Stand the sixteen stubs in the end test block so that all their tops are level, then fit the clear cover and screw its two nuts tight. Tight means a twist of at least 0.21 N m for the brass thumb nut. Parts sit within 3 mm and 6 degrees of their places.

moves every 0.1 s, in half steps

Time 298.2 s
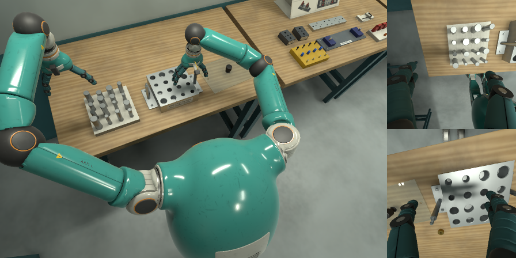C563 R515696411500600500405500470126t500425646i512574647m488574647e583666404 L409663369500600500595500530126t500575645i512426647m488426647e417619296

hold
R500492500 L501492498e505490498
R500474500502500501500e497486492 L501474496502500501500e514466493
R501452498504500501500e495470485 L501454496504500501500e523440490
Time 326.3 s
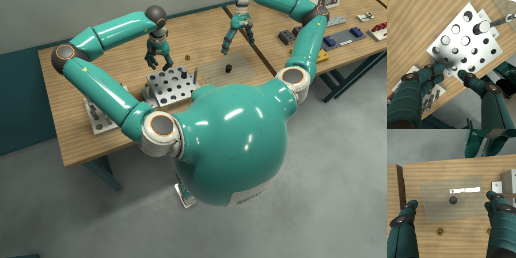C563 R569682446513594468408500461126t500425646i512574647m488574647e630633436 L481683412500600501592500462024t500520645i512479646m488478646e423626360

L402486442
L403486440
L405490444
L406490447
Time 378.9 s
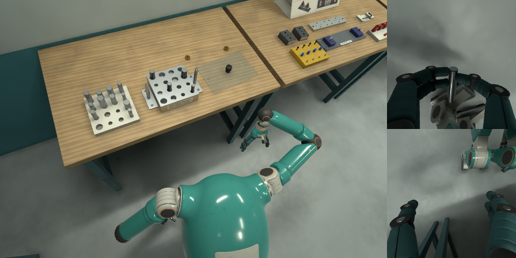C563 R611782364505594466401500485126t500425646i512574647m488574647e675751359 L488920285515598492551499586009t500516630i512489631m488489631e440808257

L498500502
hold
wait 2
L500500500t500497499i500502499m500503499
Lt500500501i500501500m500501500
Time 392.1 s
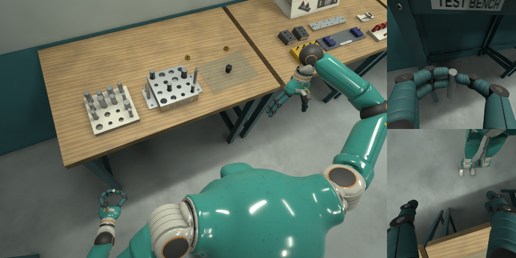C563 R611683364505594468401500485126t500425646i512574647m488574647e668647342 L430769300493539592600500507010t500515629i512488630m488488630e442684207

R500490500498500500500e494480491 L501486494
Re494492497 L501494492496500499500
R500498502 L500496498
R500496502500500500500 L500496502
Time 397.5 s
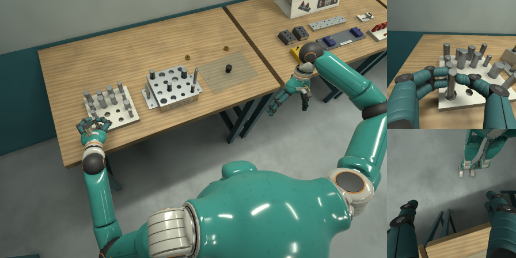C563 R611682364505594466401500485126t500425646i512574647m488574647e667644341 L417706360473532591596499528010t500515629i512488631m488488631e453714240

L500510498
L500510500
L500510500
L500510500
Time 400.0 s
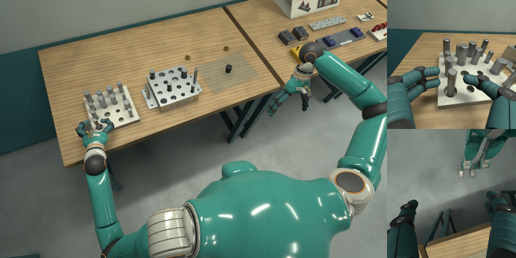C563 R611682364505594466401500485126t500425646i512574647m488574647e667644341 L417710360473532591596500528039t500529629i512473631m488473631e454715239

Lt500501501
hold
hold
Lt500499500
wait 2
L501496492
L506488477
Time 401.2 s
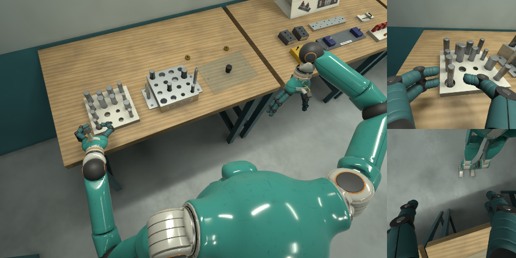C563 R611682364505594466401500485126t500425646i512574647m488574647e667644341 L420705352474540588596500528039t500529630i512472631m488472631e452711234

L523462476453510488500
L525458476451522489500
L529458475453532492500e417408530
L529458473454538494500e431410534
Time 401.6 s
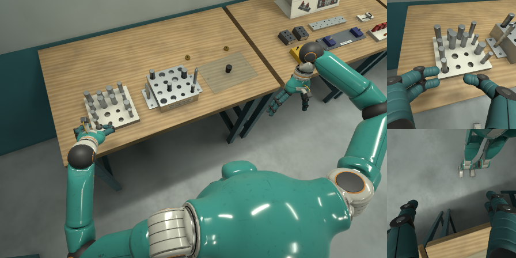C563 R611682364505594466401500485126t500425646i512574647m488574647e667644341 L425697346489569572599501514039t500529630i512472631m488472631e434694239

L531460475456540496500
L530464477455540500500
L533464475457542502500
L537468474458542507500
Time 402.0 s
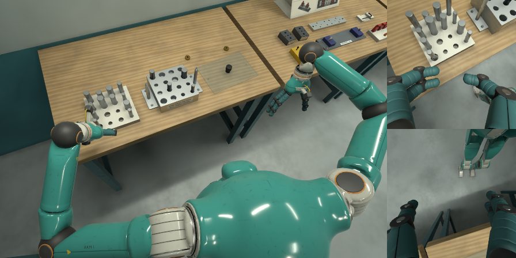C563 R611682364505594466401500485126t500425646i512574647m488574647e667644341 L433690340507589546599501483039t500529630i512472631m488472631e422675248

L539472472458540509500e469390535
L540476469459540513500e477366528
L540480469463538516500e488378530
L537484474467534514500e498406534
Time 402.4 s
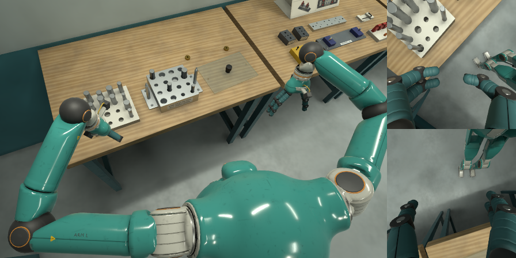C563 R611681364505594466401500485126t500425646i512574647m488574647e667644341 L442685333506599515589502455039t500529630i512472631m488472631e418650255

L530490479474526512500e502444535
L519490485484518509500e502476525
L510498492491510505500e501492516
hold
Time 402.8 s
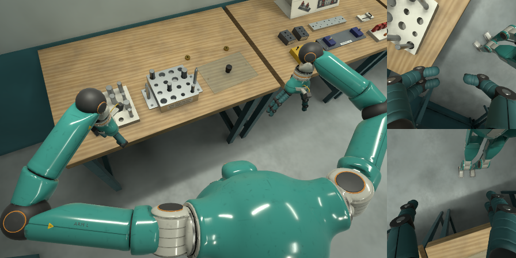C563 R611682364505594466401500485126t500425646i512574647m488574647e667644341 L446683329500600500581500442039t500529630i512472631m488472631e418642261

L500498500500502500500
hold
hold
hold
hold
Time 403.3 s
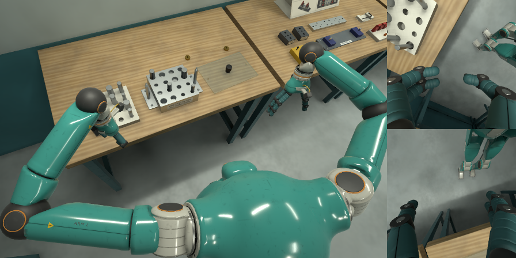C563 R611682364505594466401500485126t500425646i512574647m488574647e667644341 L446683329500600500581500441039t500529630i512472631m488472631e418642261

B506499504
B517498510
B530497517
B542496523
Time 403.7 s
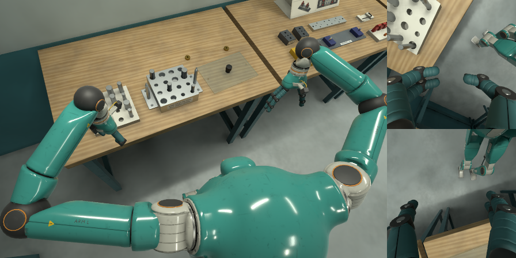C563 R608681371506594467402500483126t500425646i512574647m488574647e664644350 L444683331500600501582501443039t500529630i512472631m488472631e418642264

B551494528
B557494532
B561494534
B563494536
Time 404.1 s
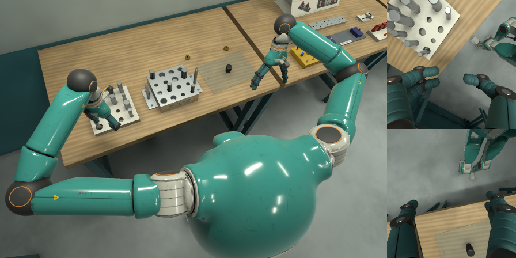C563 R598682397508594467403500475126t500425646i512574647m488574647e653644384 L437683344500600500587501450039t500529630i512472631m488472631e416642275

B563494536
B559494533
B553495530
B545496526
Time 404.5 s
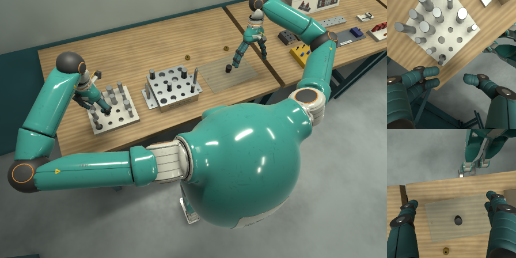C563 R579682431512594468407500464126t500425646i512574647m488574647e638644419 L426683359500600500592500461039t500529630i512472631m488472631e413642287

B536496521
B525497514
B512499507
hold
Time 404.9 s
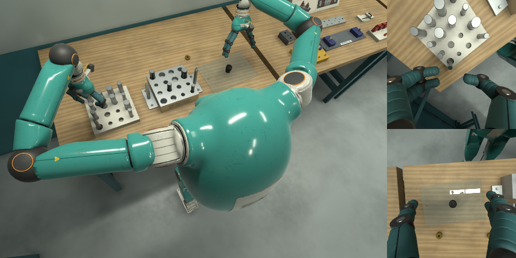C563 R570682443514594468409500459126t500425646i512574647m488574647e630644435 L420683365500600500594500465039t500529630i512472631m488472631e412642292

hold
hold
hold
hold
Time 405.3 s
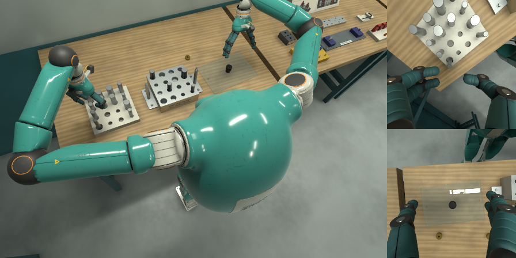C563 R570682442514594468409500459126t500425646i512574647m488574647e630644434 L421683364500600500594500465039t500529630i512472631m488472631e412642291

hold
hold
hold
hold
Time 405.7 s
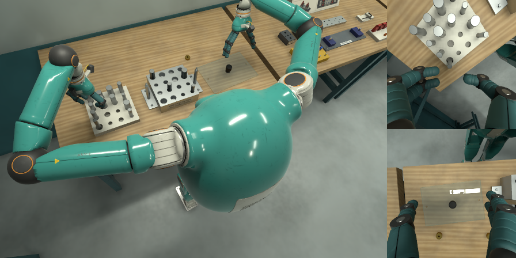C563 R570682442514594468409500459126t500425646i512574647m488574647e630644434 L421683364500600500594500465039t500529630i512472631m488472631e412642291

hold
E502489
E509465
E517434
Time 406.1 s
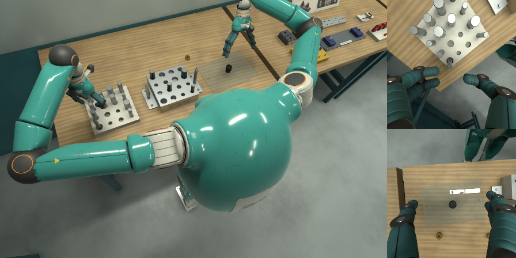C563 R570682442514594468409500459126t500425646i512574647m488574647e630644434 L421683364500600500594500465039t500529630i512472631m488472631e412642291

E522412
E523409
E518428
hold
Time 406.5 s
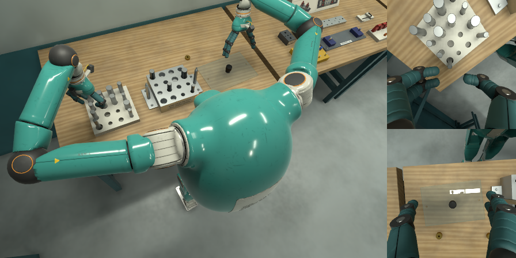C563 R570682442514594468409500459126t500425646i512574647m488574647e630644434 L421683364500600500594500465039t500529630i512472631m488472631e412642291

hold
hold
hold
hold
hold
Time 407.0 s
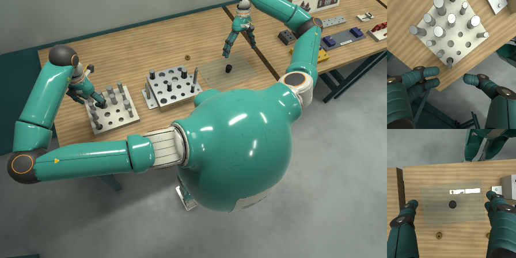C563 R570682442514594468409500459126t500425646i512574647m488574647e630644434 L421683364500600500594500465039t500529630i512472631m488472631e412642291

hold
Lt500502501i500499501m500499501
Lt500509508i500490509m500490509
Lt500521515i500474516m500473516
Lt500535515i500461514m500461514
Lt500533509i500465507m500465507
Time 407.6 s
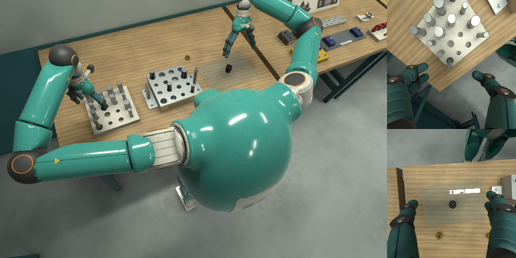C563 R570682442514594468409500459126t500425646i512574647m488574647e630644434 L421683364500600500594500465097t500555646i512441647m488441647e412642291

Lt500523503m500479501
Lt500514499i500491499m500491499
Lm500497500
hold
L500502500t500491499i500508500m500508500
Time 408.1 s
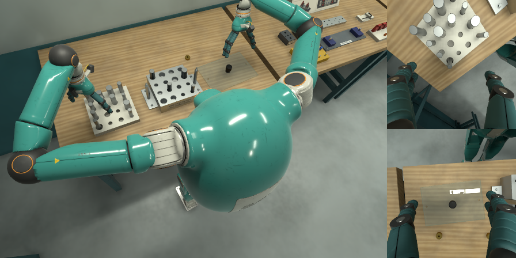C563 R570682442514594468409500459126t500425646i512574647m488574647e630644434 L421683364500600500594500465126t500575646i512426646m488426646e412642291

L498506496t500488500i500513500m500512500e503490492
L497512493t500489500i500512500m500512500e505482489
L496518491t500491500i500511500m500511500
L494528487t500493500i500512500m500511500
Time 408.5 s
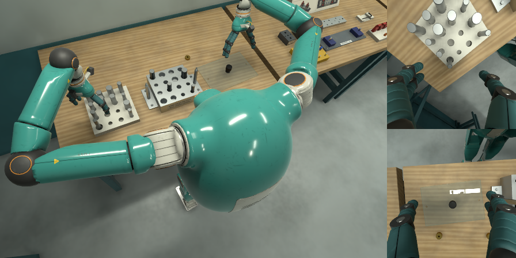C563 R570682442514594468409500459126t500425646i512574647m488574647e630644434 L420685363500600500594500465107t500563646i512439647m488438647e412639289

L494534484t500494500i500512500m500511500
L494536484t500495500i500512500m500511500
L494538487t500494500i500512500m500511500
L496536491t500493500i500512500m500512500
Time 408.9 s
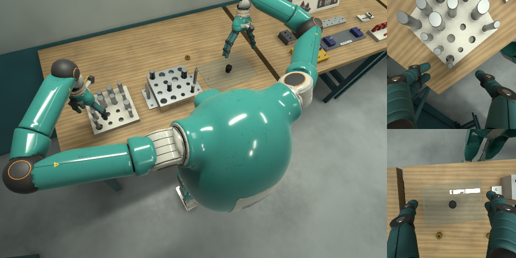C563 R570682442514594468409500459126t500425646i512574647m488574647e630644434 L419693359500600500594500465084t500555646i512454647m488452647e414638285

L497534493t500492500i500512500m500511500
L498530496t500491500i500512500m500512500
L499528497t500491500i500512500m500512500
L500526500t500491500i500512500m500512500
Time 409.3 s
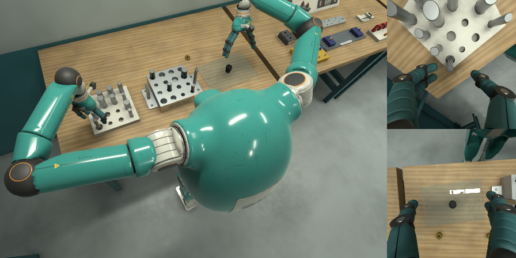C563 R570682442514594468409500459126t500425646i512574647m488574647e630644434 L418700358500600500594500465061t500545646i512468647m488466647e414640283

L502522501t500491500i500512500m500512500
L499518502t500489500i500511500m500513500
L500514500t500488500i500505500m500506500
L500512500t500487500i500504500m500506500
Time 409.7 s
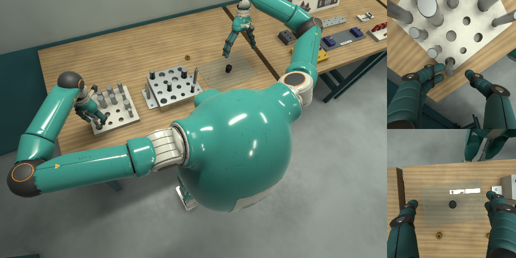C563 R570682442514594468409500459126t500425646i512574647m488574647e630644434 L418704358500600500594500465036t500533646i512480647m488479647e414643284

L500508500t500487500
Lt500497499i500504499m500505499
Lt500496500i500501500m500501500
Lt500495498i500503499m500503499
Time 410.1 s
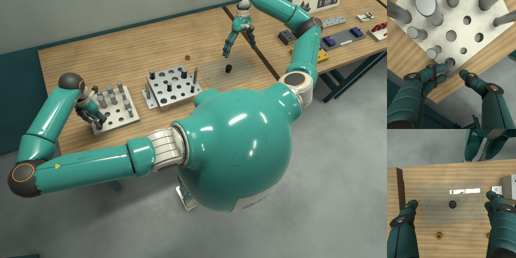C563 R570682442514594468409500459126t500425646i512574647m488574647e630644434 L418705358500600500594500465023t500523646i512483646m488483647e414643284

Lt500490497i500505498m500505498
Lt500499500i500500499m500500499
Lt500500501i500498501m500498501
hold
L500502500t500496501i500502501m500503501
